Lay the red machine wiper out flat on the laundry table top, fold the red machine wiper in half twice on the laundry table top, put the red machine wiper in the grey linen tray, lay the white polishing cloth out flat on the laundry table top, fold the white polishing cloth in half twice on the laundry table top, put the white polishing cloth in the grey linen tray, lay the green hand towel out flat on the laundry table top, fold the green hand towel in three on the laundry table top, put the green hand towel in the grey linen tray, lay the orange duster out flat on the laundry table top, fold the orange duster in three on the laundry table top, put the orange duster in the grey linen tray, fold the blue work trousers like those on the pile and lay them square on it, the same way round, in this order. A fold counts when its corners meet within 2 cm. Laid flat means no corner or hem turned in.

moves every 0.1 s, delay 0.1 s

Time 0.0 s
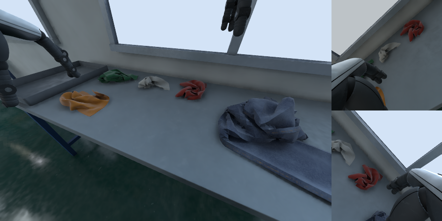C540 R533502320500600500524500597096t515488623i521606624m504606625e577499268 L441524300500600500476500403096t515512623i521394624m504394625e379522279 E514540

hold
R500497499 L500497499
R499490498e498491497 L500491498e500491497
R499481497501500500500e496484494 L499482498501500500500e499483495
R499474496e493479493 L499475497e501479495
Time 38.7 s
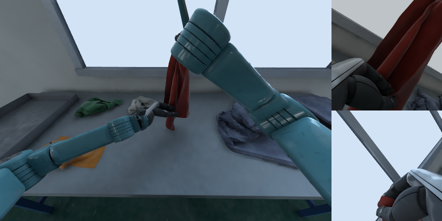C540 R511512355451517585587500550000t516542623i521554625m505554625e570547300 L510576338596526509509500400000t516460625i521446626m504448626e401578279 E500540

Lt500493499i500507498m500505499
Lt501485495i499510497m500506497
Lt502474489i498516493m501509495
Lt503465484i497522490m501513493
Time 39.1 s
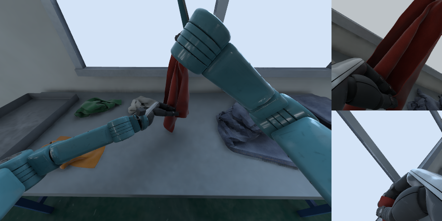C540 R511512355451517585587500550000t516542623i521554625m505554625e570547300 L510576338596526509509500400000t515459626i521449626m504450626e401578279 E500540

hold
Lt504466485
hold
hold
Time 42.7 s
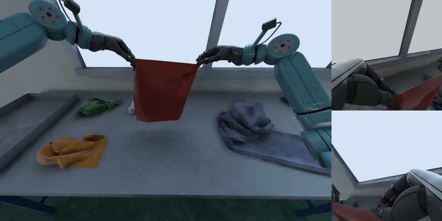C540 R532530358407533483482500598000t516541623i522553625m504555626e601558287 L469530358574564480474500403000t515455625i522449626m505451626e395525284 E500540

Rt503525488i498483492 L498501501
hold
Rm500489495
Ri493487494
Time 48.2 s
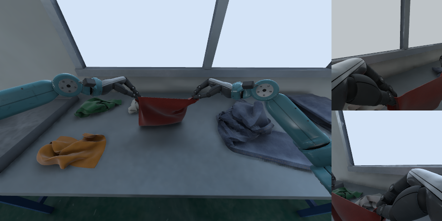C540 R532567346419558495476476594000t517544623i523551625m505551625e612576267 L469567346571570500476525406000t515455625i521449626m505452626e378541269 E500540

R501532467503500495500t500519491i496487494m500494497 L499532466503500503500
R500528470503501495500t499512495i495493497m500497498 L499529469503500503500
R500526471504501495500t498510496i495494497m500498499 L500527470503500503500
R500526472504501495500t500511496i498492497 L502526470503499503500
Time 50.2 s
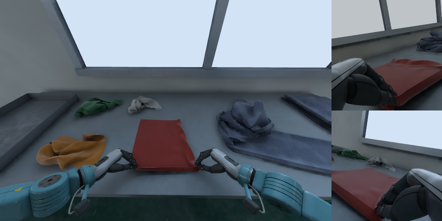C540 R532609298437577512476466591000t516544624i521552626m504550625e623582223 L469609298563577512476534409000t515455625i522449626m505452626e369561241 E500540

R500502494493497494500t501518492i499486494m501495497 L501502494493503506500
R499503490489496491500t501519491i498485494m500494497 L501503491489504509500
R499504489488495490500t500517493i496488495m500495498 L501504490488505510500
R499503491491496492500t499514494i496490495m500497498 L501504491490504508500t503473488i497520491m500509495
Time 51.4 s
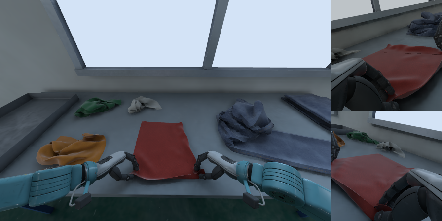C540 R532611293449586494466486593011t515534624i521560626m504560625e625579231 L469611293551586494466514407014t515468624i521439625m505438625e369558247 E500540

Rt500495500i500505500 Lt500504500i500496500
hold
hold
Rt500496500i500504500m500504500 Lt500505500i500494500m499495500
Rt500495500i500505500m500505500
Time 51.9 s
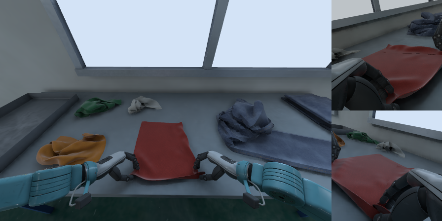C540 R532611293449586494466486593021t515529624i521565626m504565625e625579231 L469611293551586494466514407021t515471624i521435625m505435625e369558247 E500540

Li500496500
Rt500497500
Rm500501500
hold
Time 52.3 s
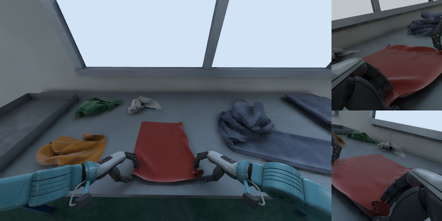C540 R532611293449586494466486593030t515524624i521570626m504569625e625579231 L469611293551586494466514407030t515476624i521430625m504431625e369558247 E500540

R505497501500499498500 L495498501500501502500
R514493503499497495500 L487493502499503505500
R520490504499495494500 L480489504499505506500
R523490505499494493500 L477489505499506507500
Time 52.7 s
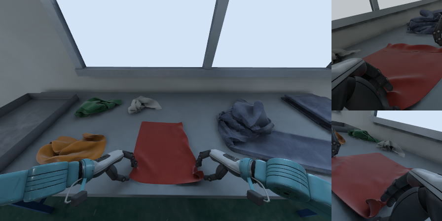C540 R536609294453588492463488592031t515524624i521570626m504570625e627576232 L465609293547588492463511408030t515476624i521430625m504430625e368555246 E500540

R520486509500494492500 L480486509500506508500
R514480515501494490500 L486479516501506510500
R509476520502493488500 L491474521502507512500
R508474522502493488500 L493474523502508512500
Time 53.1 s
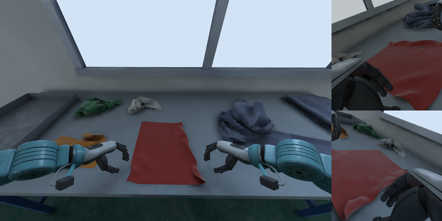C540 R544602298465593489454493588031t515524624i521570626m504570625e630566237 L457602298535593489454507411030t515476624i521430625m504430625e367548244 E500540

R507473522502493488500 L493474523502508512500
R508472523503492488500 L492474522503507512500
R506478518502494490500 L494479517502506510500
R503489509501497495500 L497490509501503505500
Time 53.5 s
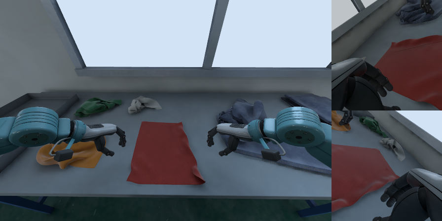C540 R548591308483598490443499582031t515524624i521570626m504570625e626568251 L453591307517598490444501417030t515476624i521430625m504430625e369545252 E500540

hold
L500500499
hold
hold
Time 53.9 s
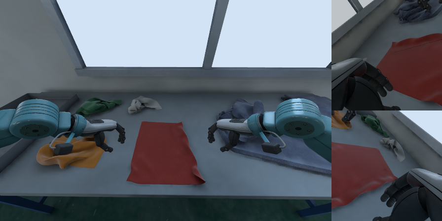C540 R548589309486598490442500582031t515524624i521570626m504570625e624568254 L453590309514598490443500418030t515476624i521430625m504430625e370544255 E500540

hold
R488505510501503498500t500498500i500502500m500502500 L507505510501497502500t501502500i500498500m500498500
R475511521502506497500i500503500m500503500 L513511520502495503500t501504500i500497500m500497500e512503525
R469513527502507497500t500497500i500503500m500503500 L516514525502494503500i500497500m500497500
R470513526502507497500 L516513525502494503500t500503500i500498500m500497500
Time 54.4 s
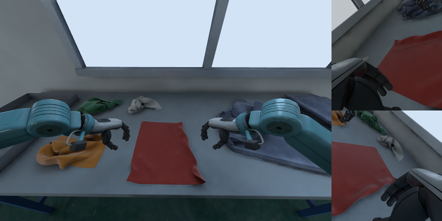C540 R540593316488599492448500585036t515522624i521572626m504572625e616574264 L457593315512599492447500415036t515479624i521428625m504428625e374546263 E500540

R472512525503507496500t500497500i500503500m500503500 L517513524503494503500t500503500i500497500m500497500
R472513525503507496500i500502500m500502500 L517513525503494504500
R471514525503507497500t500496500i500503500m500503500 L516512526503494504500t500503500i500497500m501497500
R471514525503507497500t500498500 L516511526503494503500
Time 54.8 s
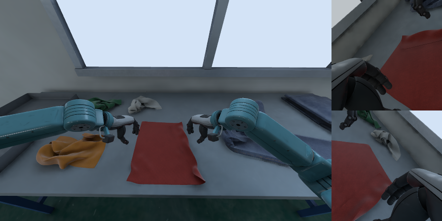C540 R528599327493600496457500590042t515519624i521575626m504575625e602580275 L464599326507600496455500411042t515482624i521424625m504424625e383549275 E500540

R471514526503507497500t500496500i500503500m500503500 L516512525503494503500t500503500i500497500m500497500
R472514526503507497500t501498500 L517513524503494503500t500503500
R472513526503506497500t501496500i500504500m500504500 L517514524503494503500t500504500i500497500m500497500e526505521
R473512524503506497500 L516513523502494503500e525504518
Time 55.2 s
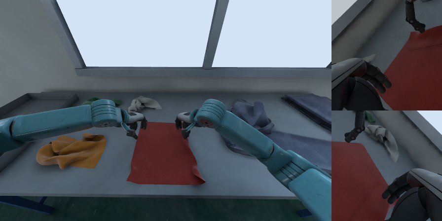C540 R518604336497600500464499593047t515516624i521578626m504578625e590582281 L470603335503600500462501408048t515485624i521422625m504422625e391552282 E500540

R483508516502504498500t500498500 L510507515502496502500
hold
R500500500
hold
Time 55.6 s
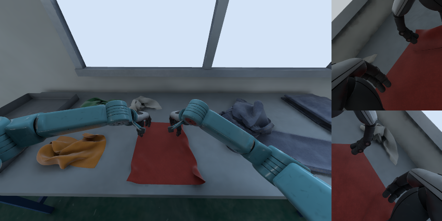C540 R512607342499600502469498595052t515514624i521580626m504581625e581582285 L473606341500600502466502406052t515487624i521420625m504420625e398554287 E500540

hold
R500504501 L499504500
R499508501 L499508500
R499509501 L499511501
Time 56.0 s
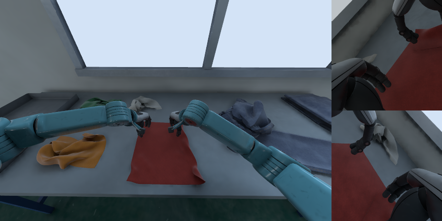C540 R512608342499600502469498595052t515514624i521581626m504581625e581582285 L473607341501600502466502406052t515487624i521420625m504420625e397554287 E500540

R499508501 L499510502
R499508500 L499509501
R499508500 L499509500
R499505500
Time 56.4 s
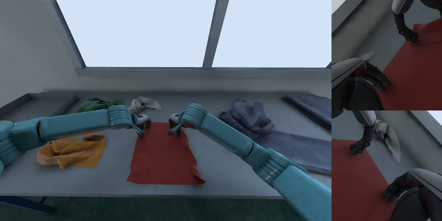C540 R511612342499600502469498595052t515514624i521581626m504581625e581584284 L473612341501600502466502406052t515487624i521420625m504420625e398557286 E500540

hold
L500503501t500500501
hold
hold
R505502502 L499503500t501499500
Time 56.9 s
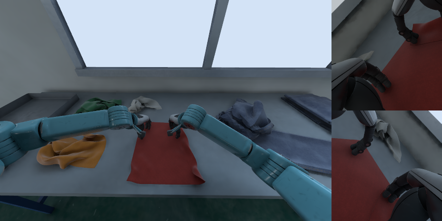C540 R511612342499600502469498595052t515513624i521581626m504581625e581584284 L473612341501600502466502406053t515488625i521420625m504420625e398557286 E500540

R510502502
R514502502 Lt501499500
R514502502
R515502502 Lt501499500
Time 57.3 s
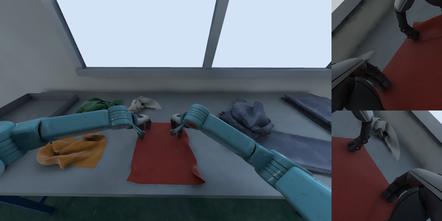C540 R514612343499600502469498595052t517514624i521581626m504581625e583584283 L473612341501600502466502406052t515487624i521420625m504420625e398557286 E500540

R515502502t498499501
R515502503m500499500
R516502503t497499500 Lt500499500
R516503503t496499500
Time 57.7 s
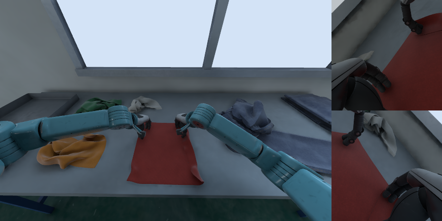C540 R520612344499600502469498595052t517514625i521581626m504581625e587584281 L473612341501600502466502406051t516486624i521420625m504420625e398557286 E500540

R515503502e513496497
R510502501e509497498 Lt499500500
Rt496499500
R502503501t496499499
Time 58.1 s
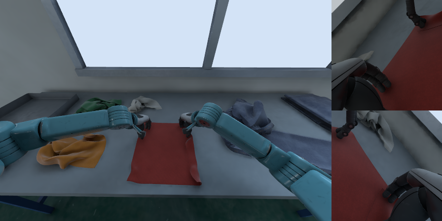C540 R525611344499600502469498595052t516514625i521581626m504580625e592582280 L473612341501600501466502406051t516486624i521420625m504420625e398557286 E500540

hold
Lt498501501
Rt497499500m500501500
R505502500
R511502500 Lt498501500
R516502501t498499500
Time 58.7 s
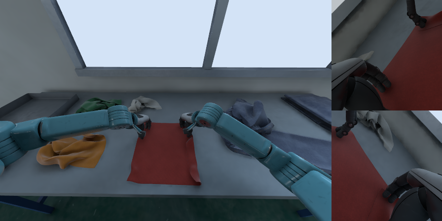C540 R526612344499600502469498595052t514513624i521581626m504580625e592582280 L473612341501600502466502406051t516486625i521420625m504420625e398557286 E500540

R518503501
R519503501 Lt497502500
R519503501t498499500
R519503501
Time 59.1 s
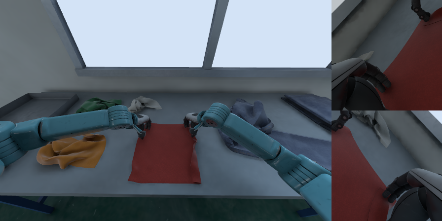C540 R533612345499600502469498595052t515513624i521581626m504581625e598581277 L473612341501600502466502406051t516486625i521420625m504420625e398557286 E500540

R519503500t498499500
R519503500 Lt497502499
R519503501
R519503501
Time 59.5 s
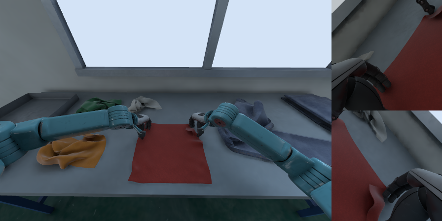C540 R539612345499600502469498595052t516514624i521581626m504581625e602581275 L473612341501600502466502406051t516486625i521420625m504420625e398557286 E500540

R519503501 Lt497502500
R515497497
R512490491t499499500
R509483487t501500500 Lt500501500
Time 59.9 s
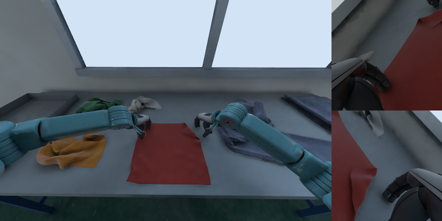C540 R546612344499600502469498595053t514513624i521581626m504581625e606579271 L473612341501600502466502406052t513487624i521420625m504420625e398557286 E500540

R508481486
R507481486
R507482487 Lt500501501
R505486490 Lt501500501
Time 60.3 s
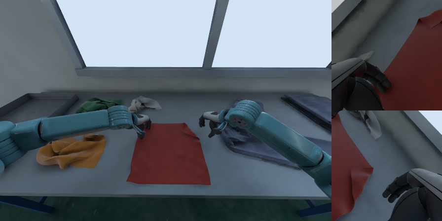C540 R550603338499600502469498595053t514513624i521581626m504581625e612575268 L473612341501600502466502406052t514487624i521420625m504420625e398557286 E500540

hold
hold
hold
R500500500 Lt501500500
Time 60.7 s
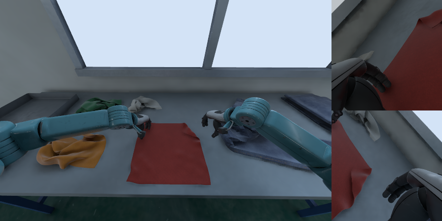C540 R551601336499600502469498595053t514513624i521581626m504581625e613574267 L473612341501600502466502406052t514487625i521420625m504420625e398557286 E500540

R497500501t501503500i500497500m500497500
R482502507499498500500t501505500i500495500m500495500 Lt502500500
R465504513499496500500t501507500i500493500m500493500e475505524
R456505515499495499500t500511500i500489500m500489500 L499503500500500500500
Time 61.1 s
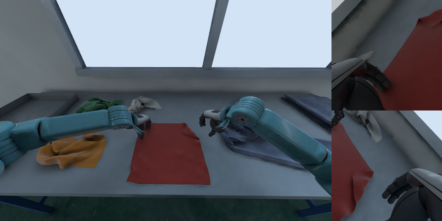C540 R546601338499600501467499594046t515516624i521577626m504577625e611575270 L473612341500600502466502406052t514487624i521420625m504420625e398557286 E500540

R456504515500495499500t500511500i500487500m500488500
R456505514500494500500t500510500i500486500m500488500
R459506513500495500500t500510500i500493500m500489500
R472509509500497500500t500510500i500493499m500494500 Lt502500500
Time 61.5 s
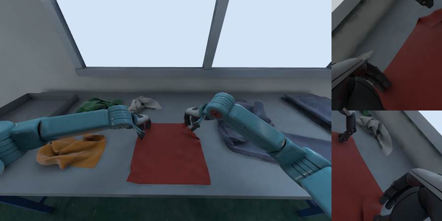C540 R526603344500600500459500591016t515530624i521561626m504561626e593577283 L473612341500600501466501406052t515487624i521420625m504420625e398556286 E500540

R486511505t500503500m500496500
R494512502t500504500
R496512501t500503499i500497499m500497499
R497511501t500502500i500500501m500499500
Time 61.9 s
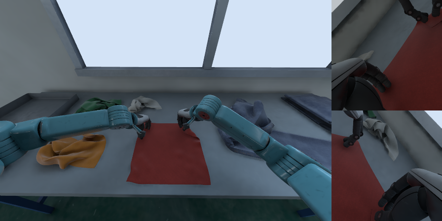C540 R522607345500600500458500591007t515535625i521557625m504557626e590579284 L473612341500600501466501406052t515487624i521420625m504420625e398556286 E500540

R499510501i500500501
R501508501i500501500m500501500
R503507502
R508504505
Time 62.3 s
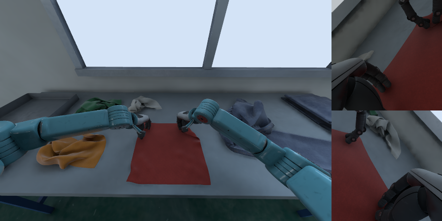C540 R522612346500600500458500591005t515536624i521557625m504557625e589581282 L473612341500600501466501406052t515487624i521420625m504420625e398556286 E500540

R514502508
R519501510
R519501511t499500500
R518502512
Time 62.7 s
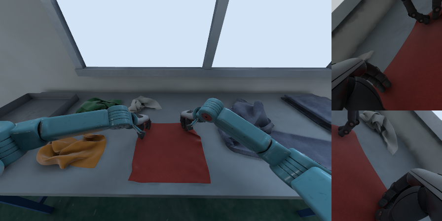C540 R528612350500600500458500591005t516537624i521557625m504557625e592580282 L473612341500600501466501406052t516487624i521420625m504420625e398556286 E500540

R518502512
R518502510 Lt500500501
R518502510t498499500m499501501
R519501510
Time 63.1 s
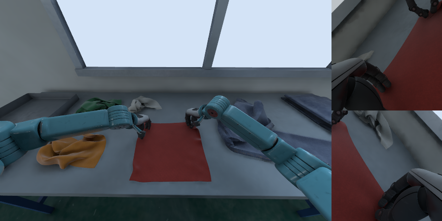C540 R535612354500600500458500591005t516537624i521557625m504557625e595578281 L473612341500600501466502406051t516486625i521420625m504420625e398556286 E500540

R519501510
R518501510t498499500 Lt499501499
R517501510
R517501511m501500499
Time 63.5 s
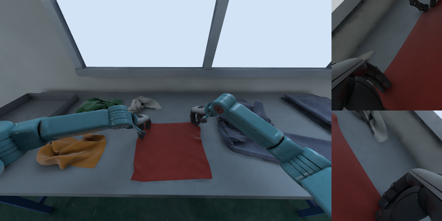C540 R543612358500600500458500591005t515537624i521557625m503557626e597577281 L473612341500600501466501406051t516486624i521420625m504420625e398556286 E500540

R517500510t498496500i500503500m501503499
R513492504t499492500i500506500m500506500
R509482498t501497500i500503500m500503500e509489500
R506477496t501494500i500506500m500506500
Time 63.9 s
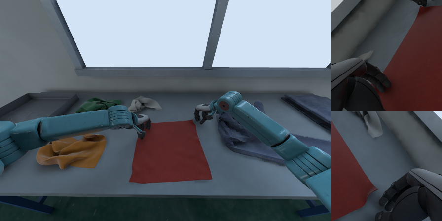C540 R548609360500600500458500591014t514532624i521561625m504561625e599575280 L473612341500600501466501406052t515487624i521420625m504420625e398556286 E500540

R505478495t501498500i500503500m500503500
R505478495t501493500i500508500m500508500
R505479495t500489500i500511500m500511500 Lt499500501
R503487497m500509500
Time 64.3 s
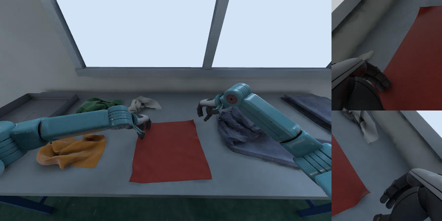C540 R550600358500600500458500591026t515526624i521567625m504568625e602571280 L473612341501600501466502406052t515487624i521420625m504420625e398557286 E500540

Rt500494500
Lt499501500
hold
hold
R500500500 L498494501
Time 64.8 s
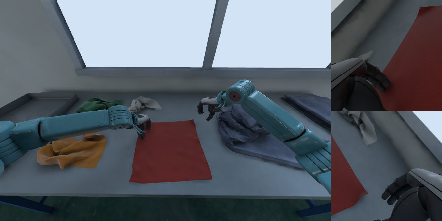C540 R551598357500600500458500591042t515518624i521575625m504575625e603570280 L473612341500600501466501406052t515487625i521420625m504420625e398556286 E500540

R500500501t500502500i500498500m500498500 L496484504t499498500i500503500m500502500
R498499505500501500500t500504500i500499500m500499500 L488479515t500495500m500501500
R497498510500503500500t500503500m500498500 L480481524t501487498i499508499m500504499
R496498513500504500500t500502500i500499500m500499500 L476482529t501496500i500504500m500504500
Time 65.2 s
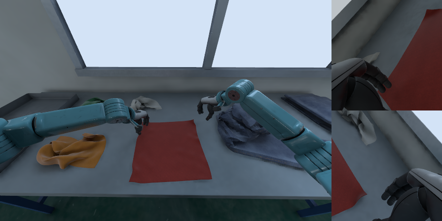C540 R550597359500600500460500592037t515521624i521574625m504574625e602569282 L468605347500600502466502406043t515481624i521424625m504422625e396553286 E500540

R495498514501504500500t501507499i500495500m500497500 L475481529t500497500i500505500m500504500
R496498513501504500500t500502500i500496500m500497500 L474482529t500498501i500503501m500504501e497486500
R497498512501504500500t500506499 L475484527i500503500m500504500
R498499508t499498500 L484490517t500501500i500501500m500501500
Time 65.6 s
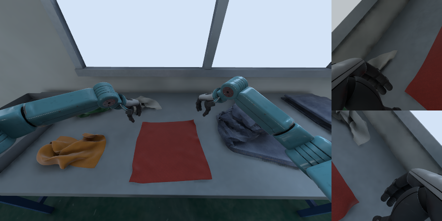C540 R549596365500600501465499594030t515525624i521570625m504570625e597568285 L457597359500600501466501406034t515477625i521429626m504427625e395548286 E500540

R499500503 Lt500495499i500504499m500502500
Lt500499500i500501500
Lt500497500i500502500m500501500
Lt500501500i500498500m500501500
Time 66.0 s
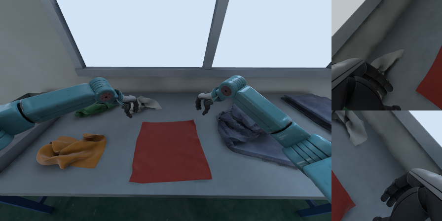C540 R548596366500600501466499594031t515524624i521570625m504570625e597568285 L456596360500600502466502406030t515475624i521431625m504429625e395547286 E500540

hold
hold
hold
L500501500
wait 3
B496499500
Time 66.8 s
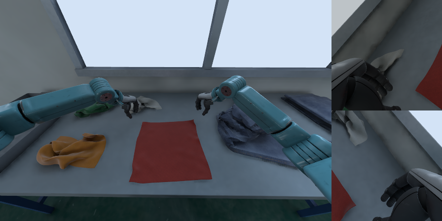C540 R548596366500600501466499594031t515524624i521570625m504570625e597568285 L456597360500600502466502406031t515476624i521430625m504430625e395547286 E500540

B484498501
L501499499 B472497501
B468496501
B476497501
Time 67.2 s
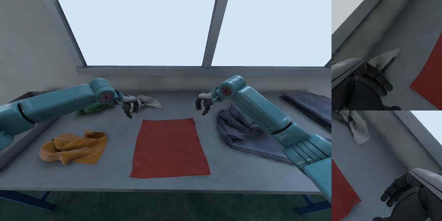C540 R548596366500600501466499594031t515524624i521570625m504570625e597568284 L456597360500600502466502406031t515476624i521430625m504430625e395547284 E500540

hold
hold
hold
hold
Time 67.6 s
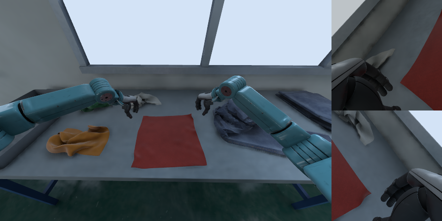C540 R548597366500600501466499594031t515523624i521570625m504570625e597568285 L456597360500600502466502406031t515476624i521430625m504430625e395547286 E500540

hold
hold
hold
hold
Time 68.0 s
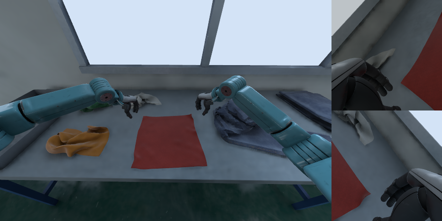C540 R548596366500600501466499594031t515523624i521570625m504570625e597568285 L456597360500600502466502406031t515476624i521430625m504430625e395547286 E500540

R486510502m500499500
R472520505t500506500i500494500m500493500
R464524505t500511500i500489500m500488500
R466521505t500511500i500489500m500489500
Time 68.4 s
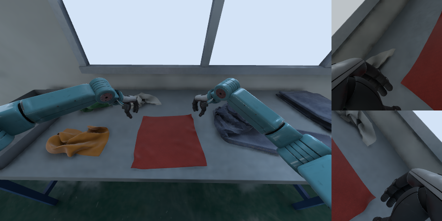C540 R541602367500600501466499594025t515526624i521566625m504566625e590571288 L456597360500600502466502406031t515476624i521430625m504430625e395547286 E500540

R481516506t500508500i500495500m500495500
R497510507t500502500i500497500m500497500
R505508508i500499500m500499500
R506507508t501503499i500497499m500498499
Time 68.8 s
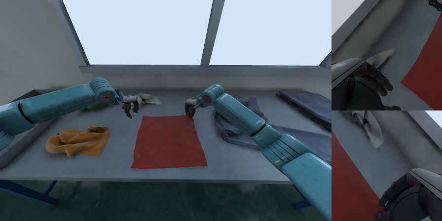C540 R534607369500600501466499594008t515535624i521559625m504558625e586573289 L456597360500600502466502406031t515476624i521430625m504430625e395547286 E500540

R505507508t500501500i500499500m500499500
R505506507t500502500i500499500m500499500
R505505506t500506498i500496499m500498499
R504504506t500500501i500500501m500501500
